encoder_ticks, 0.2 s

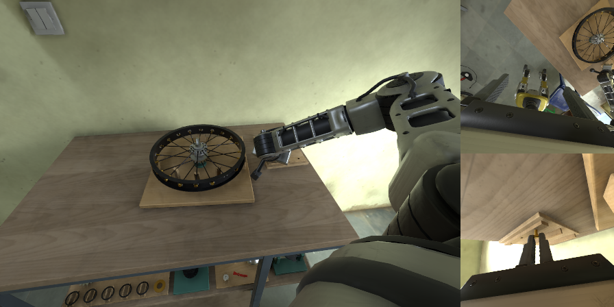R joints 86 71 -121 99 34 -70 -61, 434 -530 39, 29 -64 -71, 91 42 -1, 9. L joints 135 11 -91 62 -52 116 -120, 401 48 510, 0 0 -100, 0 -100 0, 110. Torso joints 479. Base. Head -39 39. Camera 106 -54 503, 60 -49 -63, -63 -77 0
3021,2857,667,3172,2431,1252,1358,9,3587,2174,1010,2755,1461,3364,680,110,479,0,0,2048,1601,2492

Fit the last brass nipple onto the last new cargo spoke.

3040,2882,679,3196,2452,1246,1338,0,3587,2175,1010,2756,1461,3363,680,110,479,0,0,2048,1602,2492
